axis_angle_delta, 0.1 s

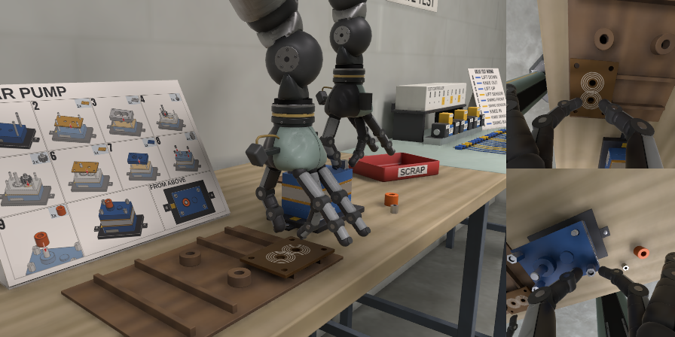R 414 -42 112, 0 1 -100, -30 -95 -1, 23, tips 0 -21 145, 23 103 129, 0 19 146, -23 103 129. L 343 230 65, 0 0 -100, 100 -1 0, 23, tips 0 21 145, 23 -103 129, 0 -20 146, -23 -103 129. Base. Camera -32 737 287, 65 -73 -21, -75 -66 -1

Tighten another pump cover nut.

right position: 0.0 -0.1 0.1; rotation: 0.00 0.00 1.00 27.5; thumb: 0.0 0.0 0.0; index: 0.0 0.0 0.0; middle: 0.0 0.0 0.0; ring: 0.0 0.0 0.0
left position: 0.0 0.0 0.1; gripper: 2.3; thumb: 0.0 0.0 0.0; index: 0.0 0.0 0.0; middle: 0.0 0.0 0.0; ring: 0.0 -0.1 0.0
base: 0.0 0.0 0.0
